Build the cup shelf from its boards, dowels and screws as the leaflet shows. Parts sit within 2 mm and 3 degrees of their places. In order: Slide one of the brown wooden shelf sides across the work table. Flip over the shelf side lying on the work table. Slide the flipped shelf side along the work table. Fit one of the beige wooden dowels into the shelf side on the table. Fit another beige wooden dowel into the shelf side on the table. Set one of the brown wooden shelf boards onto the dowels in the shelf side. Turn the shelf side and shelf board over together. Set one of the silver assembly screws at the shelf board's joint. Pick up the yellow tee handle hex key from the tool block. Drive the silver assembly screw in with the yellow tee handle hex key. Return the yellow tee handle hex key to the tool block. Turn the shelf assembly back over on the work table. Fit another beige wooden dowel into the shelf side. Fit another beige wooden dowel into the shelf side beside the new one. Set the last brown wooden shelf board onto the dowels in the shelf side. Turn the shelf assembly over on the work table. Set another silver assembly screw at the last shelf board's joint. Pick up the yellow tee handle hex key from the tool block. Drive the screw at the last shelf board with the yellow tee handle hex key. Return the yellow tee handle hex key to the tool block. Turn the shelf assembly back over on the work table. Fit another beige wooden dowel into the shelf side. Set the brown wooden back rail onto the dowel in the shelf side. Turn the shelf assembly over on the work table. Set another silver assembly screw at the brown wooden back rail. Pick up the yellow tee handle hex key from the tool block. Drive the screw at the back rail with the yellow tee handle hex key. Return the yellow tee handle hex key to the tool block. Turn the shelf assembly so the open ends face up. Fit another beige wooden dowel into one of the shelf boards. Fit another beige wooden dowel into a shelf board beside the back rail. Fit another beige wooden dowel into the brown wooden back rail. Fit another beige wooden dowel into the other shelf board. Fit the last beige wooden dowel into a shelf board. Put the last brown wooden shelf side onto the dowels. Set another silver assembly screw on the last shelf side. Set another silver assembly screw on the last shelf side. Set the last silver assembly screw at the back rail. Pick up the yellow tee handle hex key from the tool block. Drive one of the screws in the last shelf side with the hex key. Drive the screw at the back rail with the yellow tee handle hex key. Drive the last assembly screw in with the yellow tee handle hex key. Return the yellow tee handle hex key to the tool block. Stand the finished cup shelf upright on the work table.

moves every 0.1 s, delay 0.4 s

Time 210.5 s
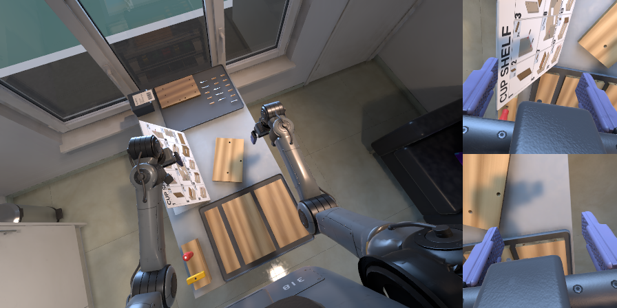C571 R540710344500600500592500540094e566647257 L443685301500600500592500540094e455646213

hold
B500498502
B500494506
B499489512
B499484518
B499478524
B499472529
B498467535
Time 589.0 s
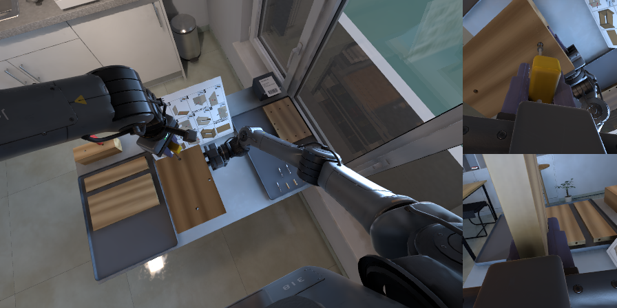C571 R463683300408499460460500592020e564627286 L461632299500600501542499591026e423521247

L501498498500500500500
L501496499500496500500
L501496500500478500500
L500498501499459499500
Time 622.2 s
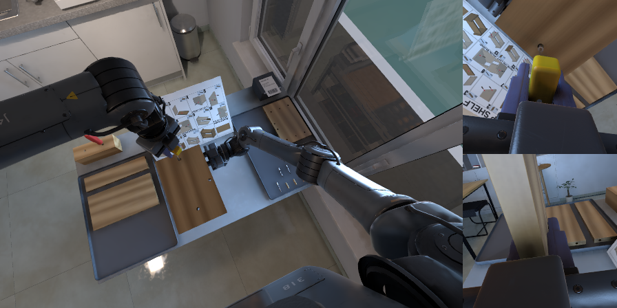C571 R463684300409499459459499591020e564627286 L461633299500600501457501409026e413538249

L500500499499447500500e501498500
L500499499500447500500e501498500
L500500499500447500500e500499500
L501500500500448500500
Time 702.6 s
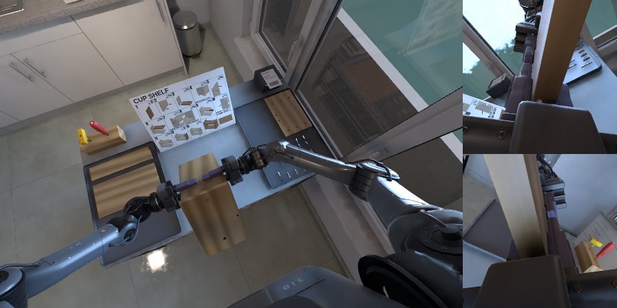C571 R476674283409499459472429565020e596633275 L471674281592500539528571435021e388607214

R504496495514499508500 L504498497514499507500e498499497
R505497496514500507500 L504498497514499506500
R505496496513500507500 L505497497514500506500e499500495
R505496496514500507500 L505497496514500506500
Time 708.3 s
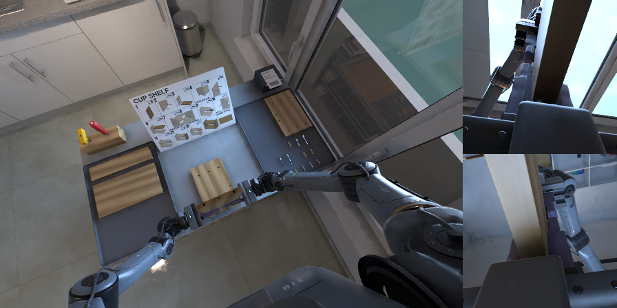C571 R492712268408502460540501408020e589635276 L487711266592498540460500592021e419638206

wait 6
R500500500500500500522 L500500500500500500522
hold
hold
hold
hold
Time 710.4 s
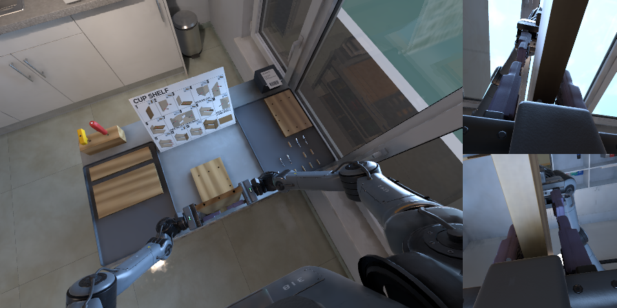C571 R493712269408503460540502408042e590634276 L485711265592498540460499592043e418637206

R535496521499505499500 L471495488496497501540
R531496522498508497500 L477493493492495501540
R527498523498512495500 L483492497489493502540
R525499525498515495500 L488492499487492503540
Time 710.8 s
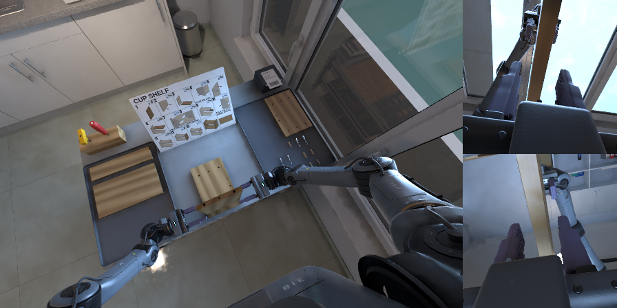C571 R507711276408504461539502408042e597630278 L470710259592499540460498592043e411635201

R524499525497516495500 L490492500486491504540
R523498525497516494500 L489493500485491504529
R524498526498516494500 L489493500486491504500e476473489
R525498526498516494500 L490493500486491504500
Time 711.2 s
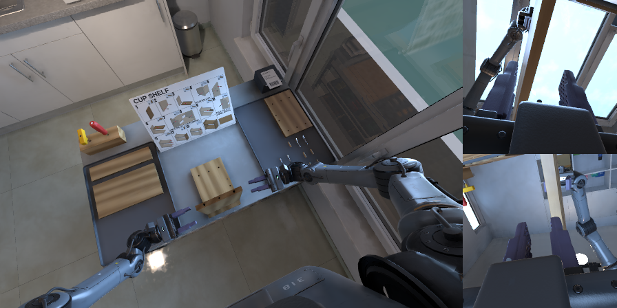C571 R521709286404509475525498403026e608626275 L461707257588508547452509587058e400627198

R525499524497516494500 L490492498486491504500e481475483
R524499525497516494500 L489492499486491504500
R523500525498517494500 L489493499486492504500
R522502526498517494500e510493493 L490493499487492504500
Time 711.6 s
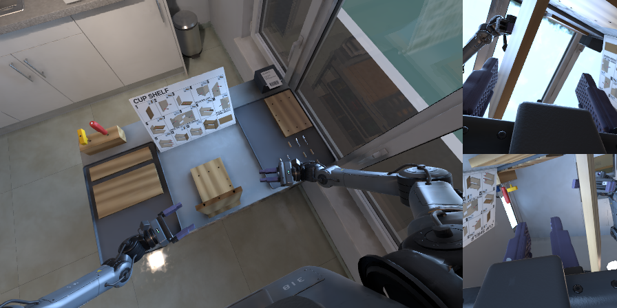C571 R532709298401517499500493400026e619622269 L456704257579524556439524576094e387614196

R521506525497516494500 L490493499487491504500e490482485
R520509523497516494500 L489492498486491504500
R520511522498516494500 L488492497485491503500
R521511523498517494500 L488491498486491504500
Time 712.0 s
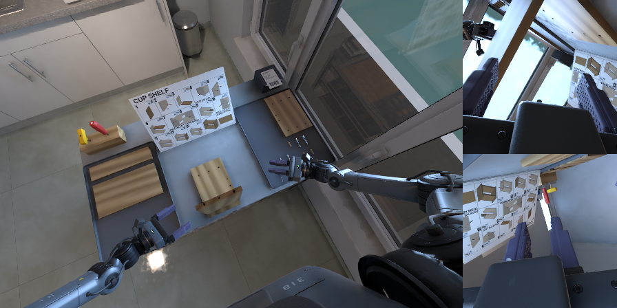C571 R543709309406527522474490404026e627618263 L451700256569542559428535560094e380604190

R521511523498517494500 L489492499486491504500
R521511522497516493500 L491493498486491504500
R520511523497516493500 L492494497486491504500
R521511524498517494500 L492495498485491504500
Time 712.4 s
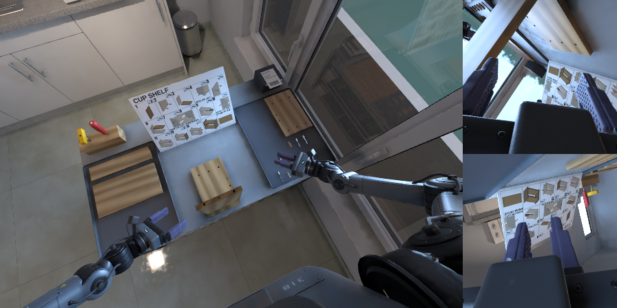C571 R552712320417536543451489414026e629617261 L446696255558558557419542541094e376595184

R521512523498517494500 L493496498485491504500
R521512522497516494500 L495496497486491504500
R520513522497515494500 L496496496486491504500
R518516520498514494500 L495497497486491503500
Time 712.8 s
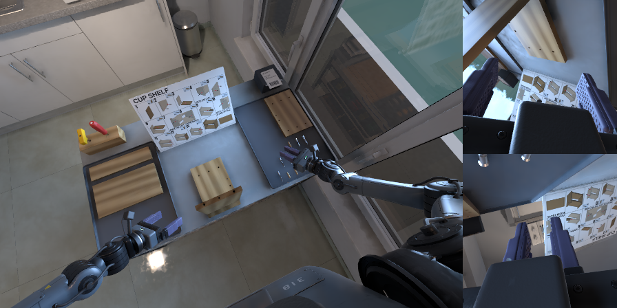C571 R561717330434545560430492429026e629618259 L442693254546573550412543519094e374588181

R514518517498512495500 L494497497486491504500
R510519513498510496500 L495496497485491504500
R507516509499506497500 L496496497485491504500
R503513505500503499500 L496496496486492504500
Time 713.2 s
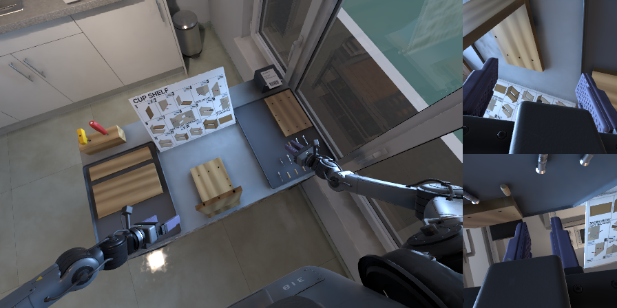C571 R571723340454553571415496448026e626621258 L440692253535585538408539497094e373585183

R502508502 L496496496486492504500
R500504500 L496496496487492503500
L498497497491494502500
L498498498495497502500
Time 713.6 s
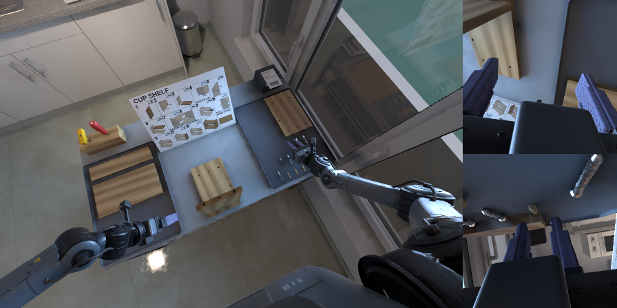C571 R575731345466556575409500459026e620627258 L438690251525594523408531476094e373584191

L499499499497499501500
L500500500
hold
hold
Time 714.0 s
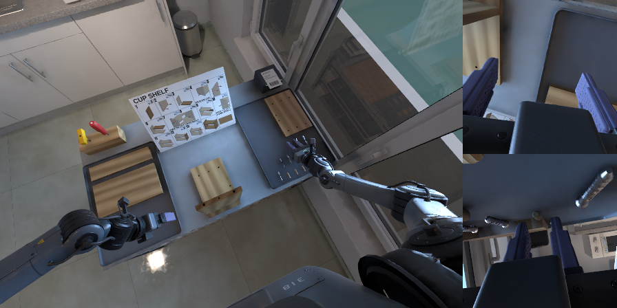C571 R575732345467556576408500460026e618629258 L436688250520598510410522462094e374583199

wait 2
R501501500
R501502499
R501503498499500499500
R501503498
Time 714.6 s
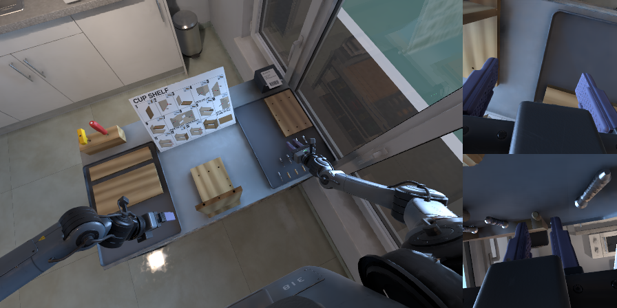C571 R575732345467556576408500460026e618629258 L436688249519598508410521462094e374583201

R501502499
R501502499
R501502499
R500502500
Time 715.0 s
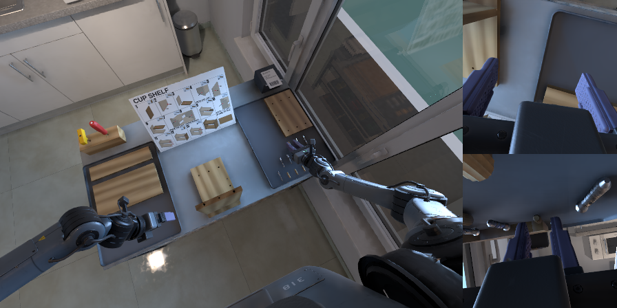C571 R575733345467557575408500460026e618629258 L436688249519598508410521462094e374583201

hold
R500501500
hold
R500500500
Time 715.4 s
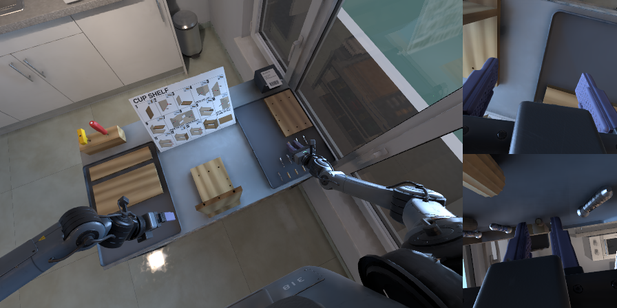C571 R576734344467557575408500460026e617629258 L436688249519598508410521462094e374583201

hold
R500500500
hold
hold
hold
R500500500500500500494
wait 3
R500500500500501500494
R500500500
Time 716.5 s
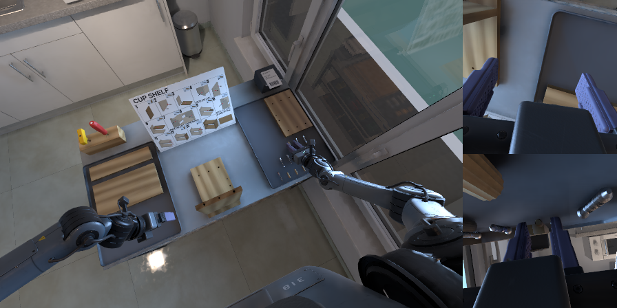C571 R575734344467557575408500460026e617629258 L436688249519598508410521462094e374583201

R500500500500500500495
hold
R500500500500500500497
hold
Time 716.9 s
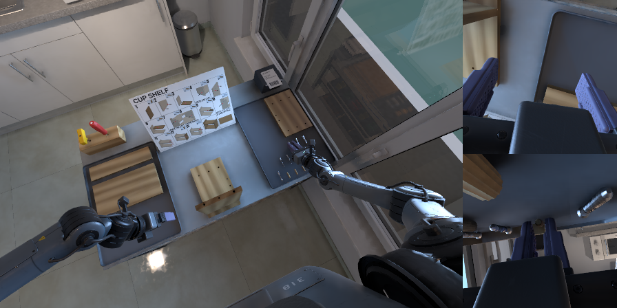C571 R575734344467557575408500460014e617630258 L436688249519598508410521462094e374583201

hold
hold
R500496500
R500492499
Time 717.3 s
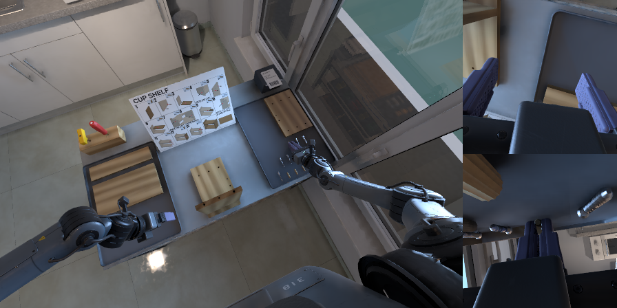C571 R575734344467557575408500460006e617630258 L436688249519598508410521462094e374583201

R499488497498501501500
R496485494495503502500
R492485491492506503500
R489487488489509504500
R487488485488510505500
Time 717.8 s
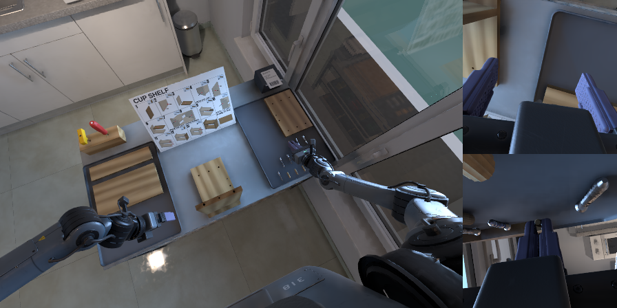C571 R575733344467557575408500460006e618628258 L436688249519598508410521462094e374583201

R487488485487510505500
R486489487487509505500
R485491489488509505500
R481495492488509505500
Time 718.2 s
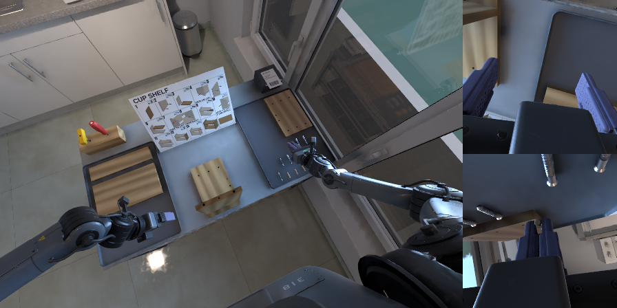C571 R572726340471565571405492469006e625622258 L436688249519598508410521462094e374583201

R477497494487509505500
R473497496486510505500
R472497495486510505500
R473498494487509505500
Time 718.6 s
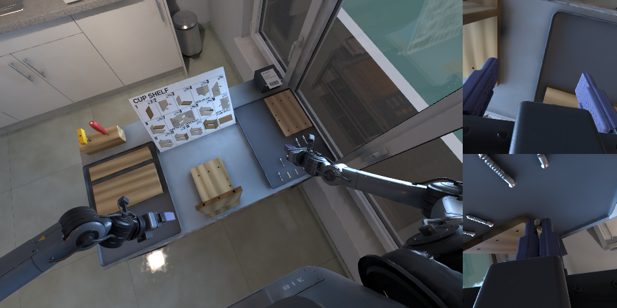C571 R566721334476575561403480486006e629618258 L436688250519598508410521462094e374583201

R474498495488509505500
R474499495487510505500
R473499495487510505500
R472498495487510505500
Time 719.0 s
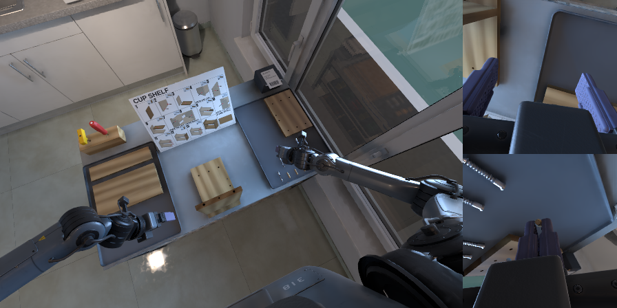C571 R555720331478585548404471506006e625621260 L436688249519598508410521462094e374583201

R471498494487509505500
R471498494487509505500
R471498494487509505500
R467499492487509505500
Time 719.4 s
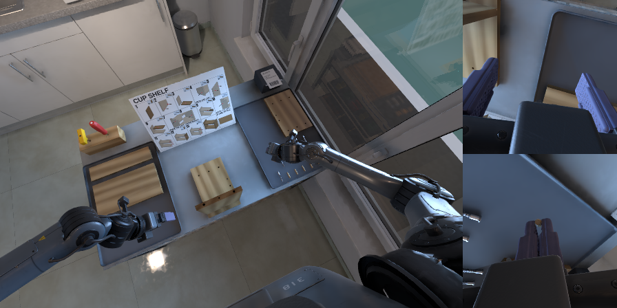C571 R543720329477591535409467526006e617627262 L436688249519598508410521462094e374583201

R462500489487510505500
R456501487487510505500e460515503
R453501486487509505500
R453501484488509505500
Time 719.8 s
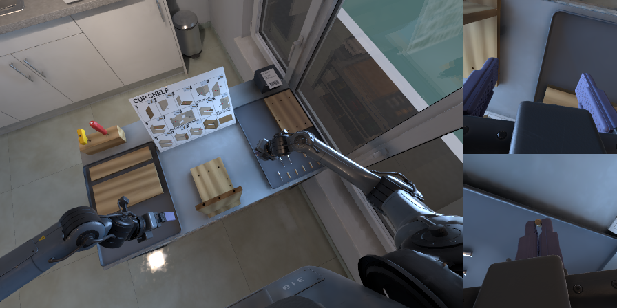C571 R530719326473594520417467546006e606634265 L436688249519598508410521462094e374583201

R455500484488509504500
R455500483488509504500
R453500485488509505500
R452501485487510505500
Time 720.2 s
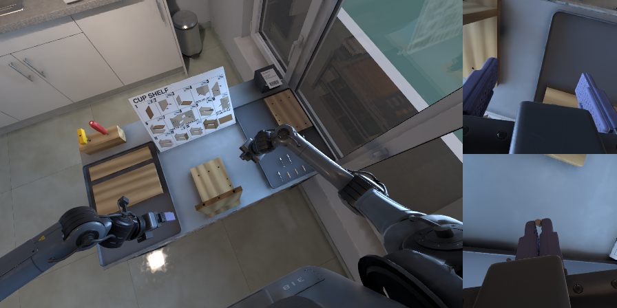C571 R511719321468594505428472563006e589640267 L436688249519598508410521462094e374583201

R453502485487510505500
R457503485488509505500e464498498
R462504486490508504500
R469509488491507504500
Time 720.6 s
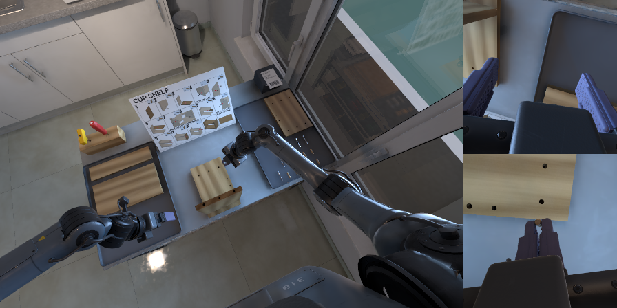C571 R490719314461592493440480577006e572642268 L436688249519598508410521462094e374583201

R476514492492506503500
R484515494494505502500
R490513496496503502500
R496511498498502501500
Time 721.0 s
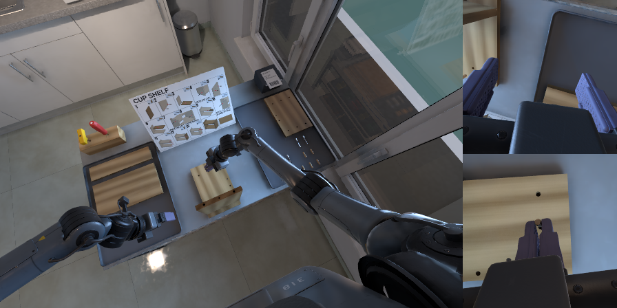C571 R471720307453586482453492588006e556641268 L436688249519598508410521462094e374583201

R499509500
R500506500
R500503500
hold
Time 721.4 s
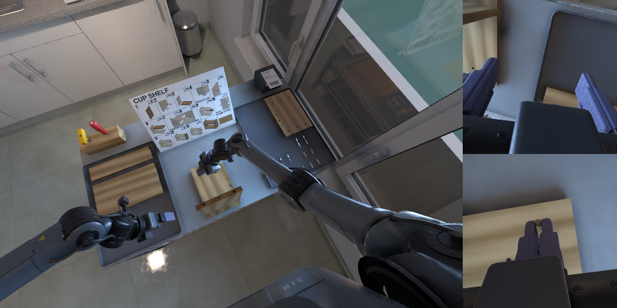C571 R463727304448582477459499591006e547637271 L436688249519598508410521462094e374583201

hold
hold
R500501499
R500501498500500501500
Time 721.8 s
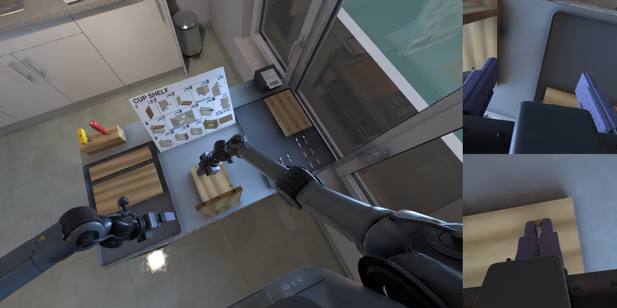C571 R462729304448582477460500592006e545636272 L436688249519598508410521462094e374583201

R500501498
hold
hold
R500501500
hold
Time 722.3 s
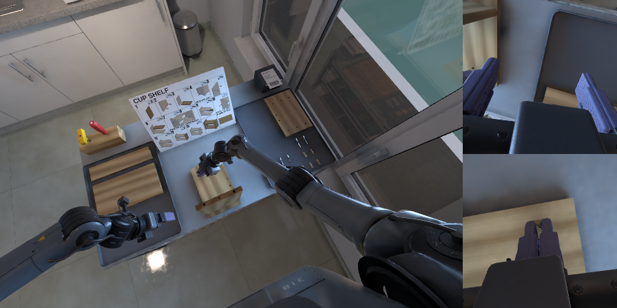C571 R462730303447582477460499592006e545636272 L436688249519598508410521462094e374583201

R500501500
R500501501
R500502501
R500502500
R500502499
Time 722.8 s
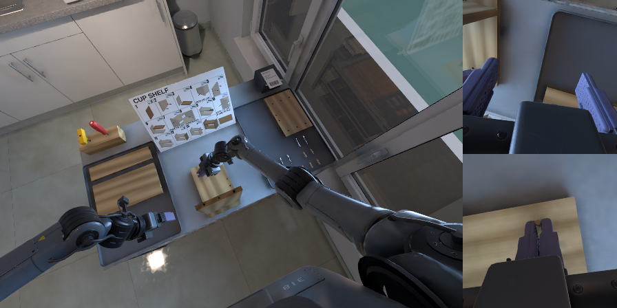C571 R462730303447582477460499592006e545636272 L436688249519598508410521462094e374583201

hold
R500502500
hold
R500502500
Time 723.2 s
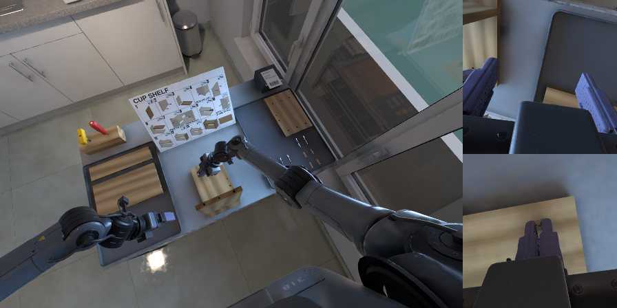C571 R462731303447582477460499592006e544636272 L436688249519598508410521462094e374583201

R500503500
R500503499
R500503499
hold
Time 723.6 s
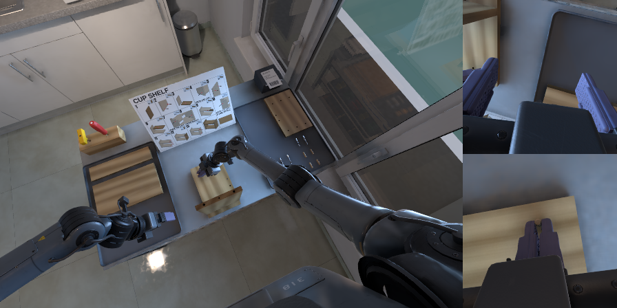C571 R462731303447582477460499592006e544635273 L436688250519598508410521462094e374583201

hold
R501502500500500499510
R501501500
R501500500
hold
R500499500
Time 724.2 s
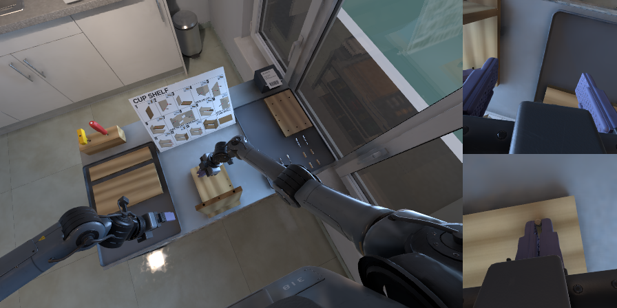C571 R462732303447581477460499592006e543635273 L436688250519598508410521462094e374583201

R500498501
R503494501
R504491501501500498484
R502492500503500493500
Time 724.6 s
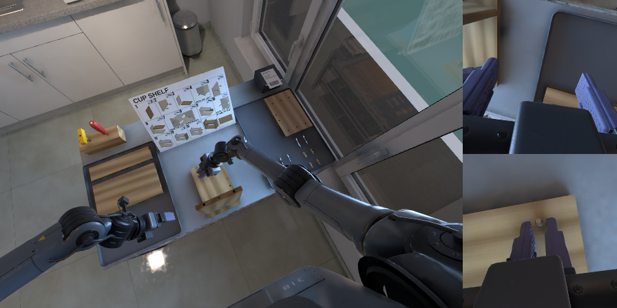C571 R463732303447582477460500592016e543635273 L436688249519598508410521462094e374583201

R498493498505500489500
R496494496506500487500
R496496495506500486500
R496495496506500486500
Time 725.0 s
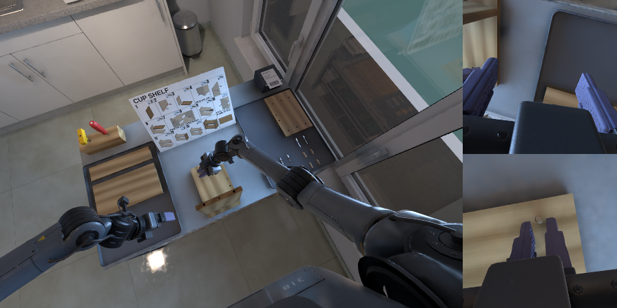C571 R464729304449583478460499592016e546637271 L436688250519598508410521462094e374583201

R496495497506500486500
R498499498504500490500
R498503498503500494500
R500504499
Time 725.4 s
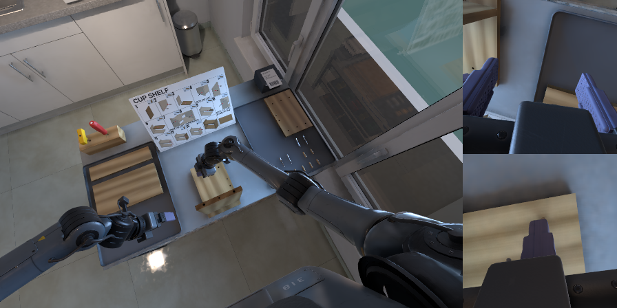C571 R463727302465593485460500592000e545638268 L436688249519598508410521462094e374583201

R500503500500500499500
R500502500
hold
hold
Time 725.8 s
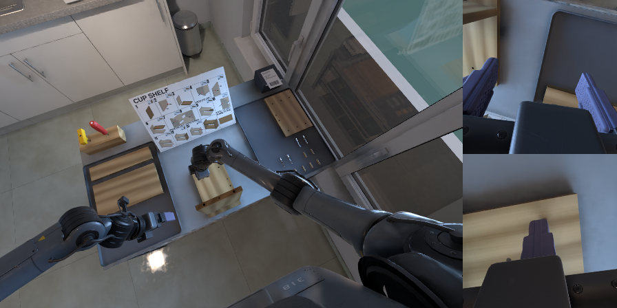C571 R461726301480598492460500592000e541637268 L436688250519598508410521462094e374583201

hold
R500501501
R500501502
R499501502
